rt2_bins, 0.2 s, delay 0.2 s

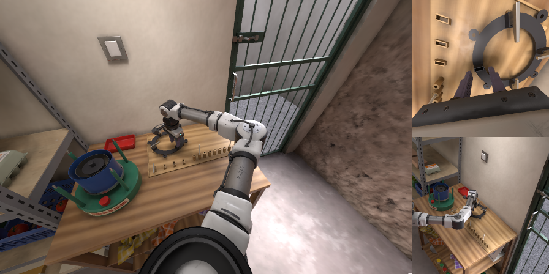R 809 68 78, 8 4 -100, 77 63 9, 37. Base. Camera 252 -13 618, 72 -12 -68, -16 -99 0

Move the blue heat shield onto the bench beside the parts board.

0 114 144 159 128 130 121 169 128 128 128
